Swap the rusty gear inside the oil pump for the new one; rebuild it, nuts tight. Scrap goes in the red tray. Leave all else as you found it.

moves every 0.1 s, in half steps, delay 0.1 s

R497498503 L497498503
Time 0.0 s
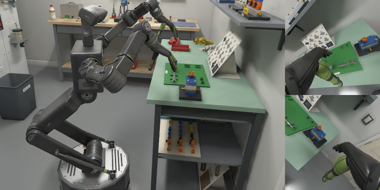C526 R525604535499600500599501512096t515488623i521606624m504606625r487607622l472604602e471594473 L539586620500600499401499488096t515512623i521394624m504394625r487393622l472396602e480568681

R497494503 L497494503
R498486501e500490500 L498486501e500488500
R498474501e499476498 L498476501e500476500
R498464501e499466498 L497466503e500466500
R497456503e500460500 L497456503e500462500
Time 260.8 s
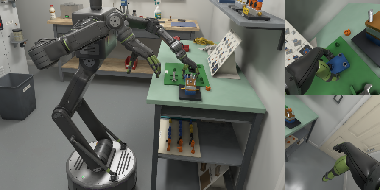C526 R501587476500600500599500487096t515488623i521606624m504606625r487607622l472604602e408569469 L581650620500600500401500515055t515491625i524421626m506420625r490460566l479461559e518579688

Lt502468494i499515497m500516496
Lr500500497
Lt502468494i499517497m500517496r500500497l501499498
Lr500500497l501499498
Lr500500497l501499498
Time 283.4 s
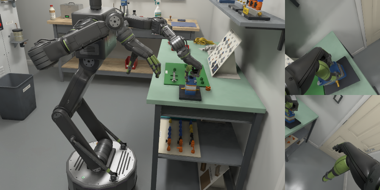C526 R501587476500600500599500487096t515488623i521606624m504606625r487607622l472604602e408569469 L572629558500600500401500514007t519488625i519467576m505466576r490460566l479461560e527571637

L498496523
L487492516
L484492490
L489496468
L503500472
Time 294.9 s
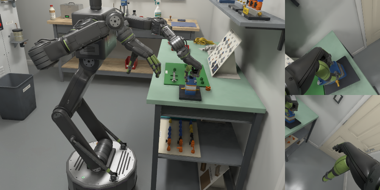C526 R501587476500600500599500487096t515488623i521606624m504606625r487607622l472604602e409569468 L572629559500600500401500514009t519490625i519467576m505466576r490460566l479461560e527571638

L510498518
L510498515
L497494515
L483490511
L480490488e498488488
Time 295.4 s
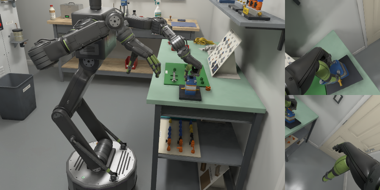C526 R501587476500600500599500487096t515488623i521606624m504606625r487607622l472604602e409569468 L573629562500600500401500514008t515489625i519467576m505466576r490460566l479461560e528571641

L487494466
L505500472
L519508492
L514504507
L499500514
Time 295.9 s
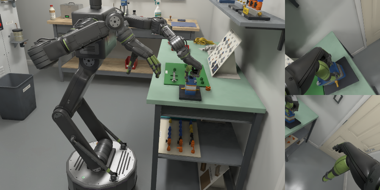C526 R501587476500600500599500487096t515488623i521606624m504606625r487607622l472604602e408568469 L573629557500600500401500514008t516489625i519467576m505466576r490460566l479461560e527571635

L494498518
L496498517
L500498518
L504500517
L510500515
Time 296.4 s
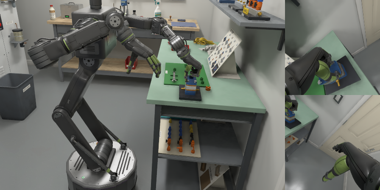C526 R501587476500600500599500487096t515488623i521606624m504606625r487607622l472604602e408568469 L572629559500600500401500514009t518490625i519467576m505466576r490460566l479461560e527571638

L510498512
L497492513
L481488508
L478490487
L487494466
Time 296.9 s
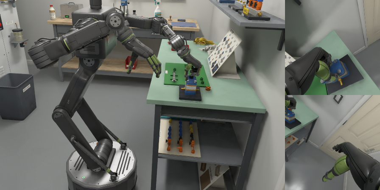C526 R502587476500600500599500487096t515488623i521606624m504606625r487607622l472604602e408568469 L572628562500600500401500514006t515488625i519467576m505466576r490460566l479461560e528570640

L505502472
L519508492
L511506507
L499502514
L494500518
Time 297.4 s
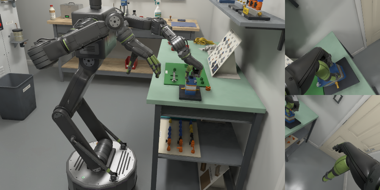C526 R501587476500600500599500487096t515488623i521606624m504606625r487607622l472604602e408568469 L573629557500600500401500514008t516489625i519467576m505466576r490460566l479461560e527571636

L496500517e504492507
L499500514e503492503
hold
hold
hold
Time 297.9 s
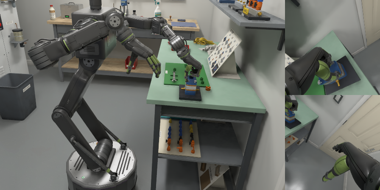C526 R501587476500600500599500487096t515488623i521606624m504606625r487607622l472604602e408569469 L572629559500600500401500514007t519488625i519467576m505466576r490460566l479461560e527570638

hold
L503498510
L504498515
L509498514
L510498512
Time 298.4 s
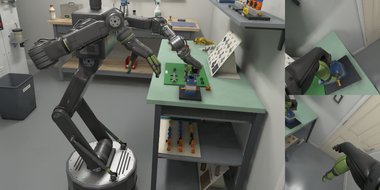C526 R501587476500600500599500487096t515488623i521606624m504606625r487607622l472604602e408569469 L573629560500600500401500514011t517492625i519467576m505466576r490460566l479461560e527570639

L495492512
L476486512
L474488503
L483494496
L492498494
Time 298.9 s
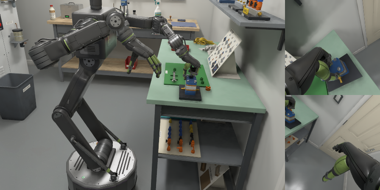C526 R501587476500600500599500487096t515488623i521606624m504606625r487607622l472604602e408569469 L571628562500600500401500514006t515487625i519467576m505466576r490460566l479461560e528570642

hold
hold
hold
hold
hold
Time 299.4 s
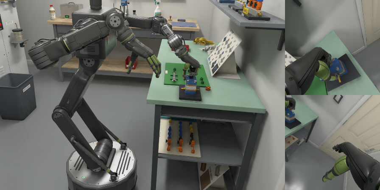C526 R501587476500600500599500487096t515488623i521606624m504606625r487607622l472604602e408569469 L570628561500600500401500514006t515487625i519467576m505466576r490460566l479461560e528570641

L504482502
L516470500
L537478495
L552496493
L539512496
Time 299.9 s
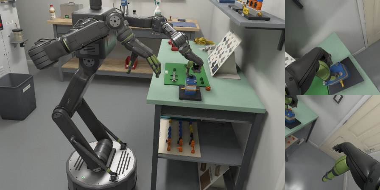C526 R501587476500600500599500487096t515488623i521606624m504606625r487607622l472604602e408569469 L577624560500600500401500514006t515487625i519467576m505466576r490460566l479461560e527569637

L514518501
L500514503
hold
hold
hold
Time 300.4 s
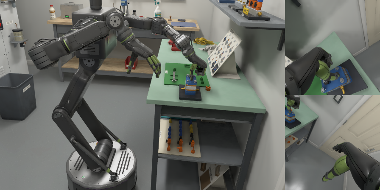C526 R501587476500600500599500487096t515488623i521606624m504606625r487607622l472604602e408569469 L579628560500600500401500514006t515487625i519467576m505466576r490460566l479461560e527571636

L498498501
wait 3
L500498487
L504500473
L513504478
L520504496
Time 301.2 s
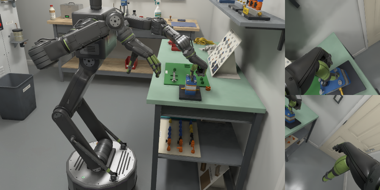C526 R501587476500600500599500487096t515488623i521606624m504606625r487607622l472604602e408569469 L580628556500600500401500514006t515487625i519467576m505466576r490460566l479461560e526571631

L510502512e500496503
L499500524
L503498529
L506498526
L498494523
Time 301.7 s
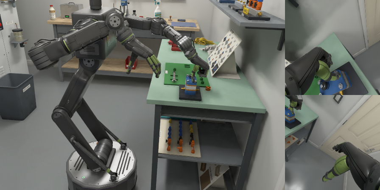C526 R501587476500600500599500487096t515488623i521606624m504606625r487607622l472604602e408569468 L582629558500600500401500514010t519492625i519467576m505466576r490460566l479461560e526571634

L487492513
L484492487
L487496466
L501500473
L515504496
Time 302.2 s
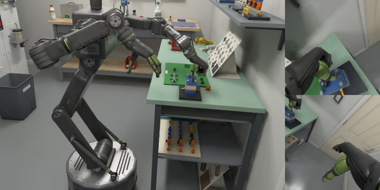C526 R501587476500600500599500487096t515488623i521606624m504606625r487607622l472604602e408569469 L580628556500600500401500514006t515487625i519467576m505466576r490460566l479461560e526571631

L512502514
L501500523
L503498526
L506498526
L498496523
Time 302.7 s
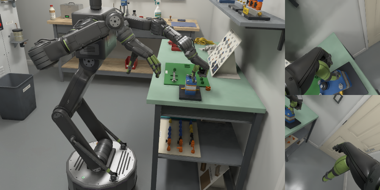C526 R501587476500600500599500487096t515488623i521606624m504606625r487607622l472604602e408569468 L582629558500600499401500514008t520490625i519467576m505466576r490460566l479461560e526571633

L485492513
L481492487
L489496468e490496464
L502500475e490496464
L516502494
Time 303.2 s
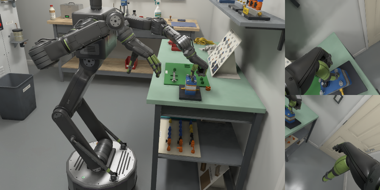C526 R501587476500600500599500487096t515488623i521606624m504606625r487607622l472604602e408569469 L580628556500600500401500514006t515487625i519467576m505466576r490460566l479461560e526571631

L510502512
L501500523
L502498527
L506498526
L497496521
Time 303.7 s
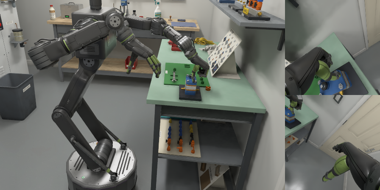C526 R501587476500600500599500487096t515488623i521606624m504606625r487607622l472604602e408569469 L582629558500600500401500514008t519489625i519467576m505466576r490460566l479461560e526571633

L485492513
L483492488
L489496468
L503500472
L515504493
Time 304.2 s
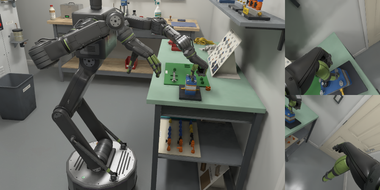C526 R501587476500600500599500487096t515488623i521606624m504606625r487607622l472604602e408569469 L580628556500600500401500514006t515487625i519467576m505466576r490460566l479461560e526571631

L510502512
L501500523
L502498527
L506498526
L495494522
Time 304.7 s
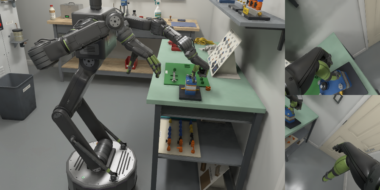C526 R501587476500600500599500487096t515488623i521606624m504606625r487607622l472604602e408569469 L582629558500600500401500514008t519490625i519467576m505466576r490460566l479461560e526572634

L480490517e505488519
L478492505
L486496496
hold
L496496498
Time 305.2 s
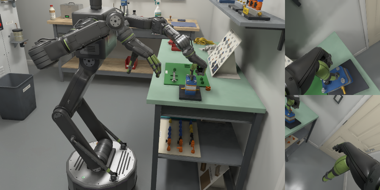C526 R501587476500600500599500487096t515488623i521606624m504606625r487607622l472604602e408569469 L580628560500600500401500514006t515487625i519467576m505466576r490460566l479461560e527570636

hold
hold
hold
hold
L500500487
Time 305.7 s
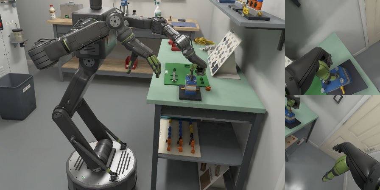C526 R501587476500600500599500487096t515488623i521606624m504606625r487607622l472604602e408569469 L579628560500600500401500514006t515487625i519467576m505466576r490460566l479461560e527570636

L504500473
L513502478
L520504496
L510502512
L499500524
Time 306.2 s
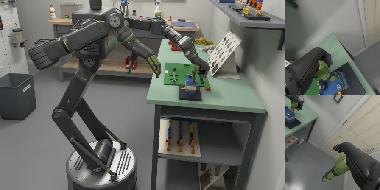C526 R501587476500600500599500487096t515488623i521606624m504606625r487607622l472604602e408569469 L582629555500600500401500514007t516488625i519467576m505466576r490460566l479461560e526571631

L502498527
L506498526
L499496524
L487492516
L484492490
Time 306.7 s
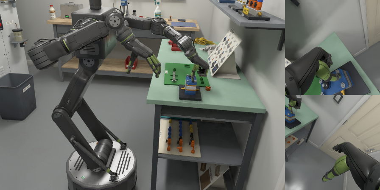C526 R501587476500600500599500487096t515488623i521606624m504606625r487607622l472604602e408568469 L582628560500600500401500514008t516490625i519467576m505466576r490460566l479461560e527571636

L489496468
L503500472
L515504493
L510502512
L499500524e506494516
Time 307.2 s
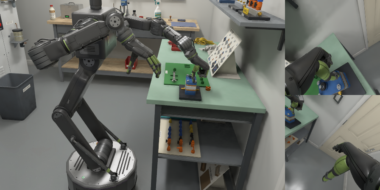C526 R501587476500600500599500487096t515488623i521606624m504606625r487607622l472604602e408569469 L582629555500600500401500514007t516488625i519467576m505466576r490460566l479461560e526572631

L502498527
L506498526
L499496524
L486492514
L481492487
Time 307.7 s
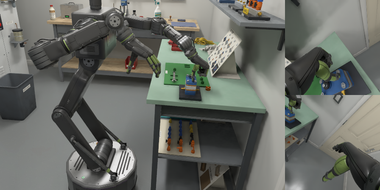C526 R501587476500600500599500487096t515488623i521606624m504606625r487607622l472604602e408569469 L582629560500600500401500514007t515488625i519467576m505466576r490460566l479461560e527571636

L487496466
L503500472
L516502494
L512502514
L499500524
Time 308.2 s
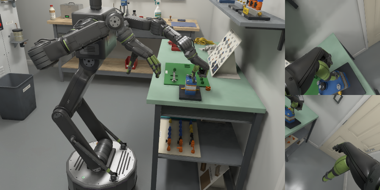C526 R501587476500600500599500487096t515488623i521606624m504606625r487607622l472604602e408569469 L582629555500600500401500514007t516488625i519467576m505466576r490460566l479461560e526571631

L502500527
L508498525
L499496524
L487492516
L484492490
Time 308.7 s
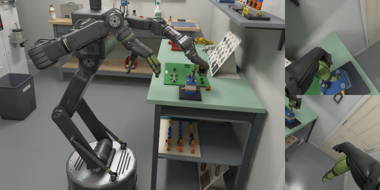C526 R501587476500600500599500487096t515488623i521606624m504606625r487607622l472604602e408569469 L582628560500600500401500514008t516490625i519467576m505466576r490460566l479461560e527571636

L487496466
L503502472
L515504493
L510502512e500498500
L499500524e506492516
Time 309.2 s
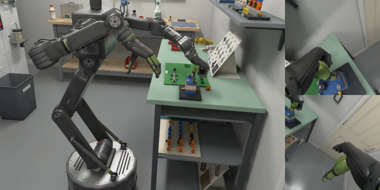C526 R501587476500600500599500487096t515488623i521606624m504606625r487607622l472604602e408569469 L582629555500600500401500514007t516488625i519467576m505466576r490460566l479461560e526571630

L502498527
L506498526
L499496524
L488492517
L484492490
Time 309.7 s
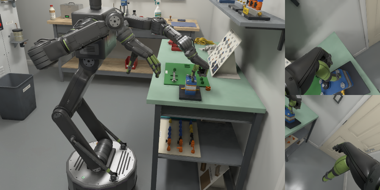C526 R501587476500600500599500487096t515488623i521606624m504606625r487607622l472604602e408568469 L582628560500600500401500514009t516490625i519467576m505466576r490460566l479461560e527570636

L489496468
L503500472
L515504493
L510502512
L499500524
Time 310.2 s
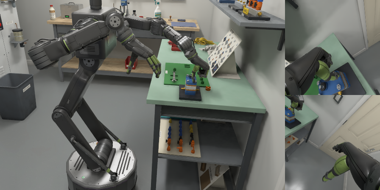C526 R501587476500600500599500487096t515488623i521606624m504606625r487607622l472604602e408569469 L582629555500600500401500514006t515488625i519467576m505466576r490460566l479461560e525571630

L502498527
L506498526
L499496524
L487492516
L484492490
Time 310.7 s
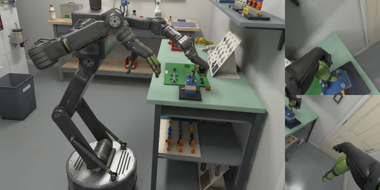C526 R501587476500600500599500487096t515488623i521606624m504606625r487607622l472604602e408568469 L582629560500600500401500514010t517491625i519467576m505466576r490460566l479461560e527571635

L489496468
L503502472
L515504493
L510502512
L499500524
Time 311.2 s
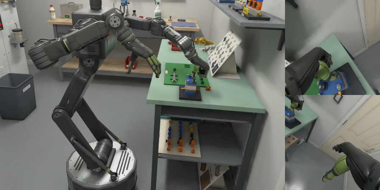C526 R501587476500600500599500487096t515488623i521606624m504606625r487607622l472604602e408569469 L582629555500600500401500514007t516488625i519467576m505466576r490460566l479461560e526572631

L502500527e506494516
L506498526
L499496524
L488492520
L486492512
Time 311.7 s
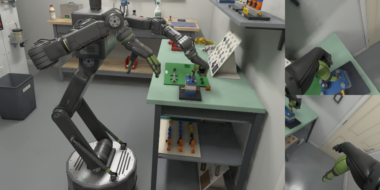C526 R501587476500600500599500487096t515488623i521606624m504606625r487607622l472604602e408569468 L582629560500600500401500514010t517491625i519467576m505466576r490460566l479461560e527571635

hold
hold
hold
hold
hold
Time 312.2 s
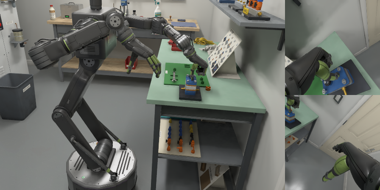C526 R501587476500600500599500487096t515488623i521606624m504606625r487607622l472604602e408569469 L581628561500600500401500514006t515487625i519467576m505466576r490460566l479461560e527570637

L495498481
L493498464
L505502472
L517504496
L510502512
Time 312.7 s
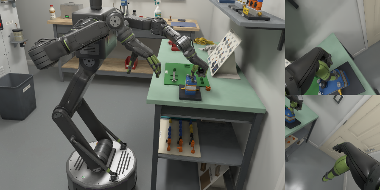C526 R501587476500600500599500487096t515488623i521606624m504606625r487607622l472604602e408569469 L582629555500600500401500514006t515487625i519467576m505466576r490460566l479461560e525571630

L501500523
L502500527
L506498526
L498496523
L486492514
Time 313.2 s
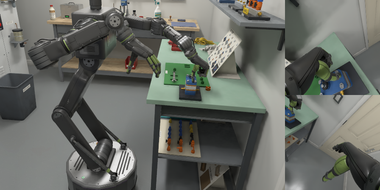C526 R501587476500600500599500487096t515488623i521606624m504606625r487607622l472604602e408569468 L582629559500600500401500514011t518492625i519467576m505466576r490460566l479461560e527571635

L484492490
L489496468e492492460
L503502472e489496462
L515502493
L510504512
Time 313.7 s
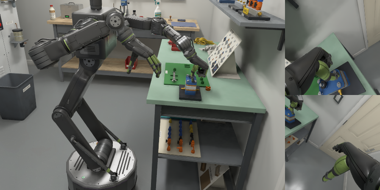C526 R501587476500600500599500487096t515488623i521606624m504606625r487607622l472604602e408569469 L581628556500600500401500514006t515487625i519467576m505466576r490460566l479461560e526570631

L501500523
L502500527
L506498526
L498496523
L487492516
